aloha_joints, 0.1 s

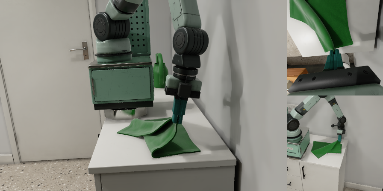R joints -44 47 -15 109 6 31 29, 386 178 908, -1 -17 -98, 2 98 -17, 4. Camera 1075 78 1174, -96 1 -27, 2 100 -5
[-0.769, 0.827, -0.264, 1.901, 0.103, 0.541, 0.512, 0.04]

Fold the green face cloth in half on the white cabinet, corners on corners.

[-0.790, 0.907, -0.249, 1.827, 0.100, 0.525, 0.520, 0.02]
